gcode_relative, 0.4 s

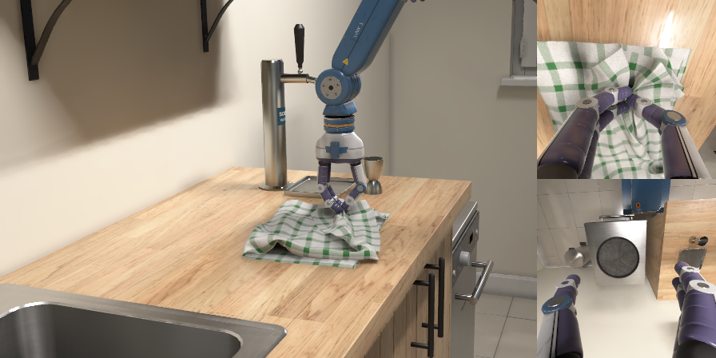R 532 -233 1334, 0 0 -100, 0 100 0, 126, tips 0 -75 146, 12 74 147, -12 74 147. L 536 368 943, -1 0 -100, -100 -7 1, 0, tips 0 9 144, 12 -1 146, -12 -2 145. Camera 76 1709 1340, 40 -88 -23, -91 -41 -4

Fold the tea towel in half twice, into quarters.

T2 G91 G1 X7.6 Y-4.2 Z-0.2
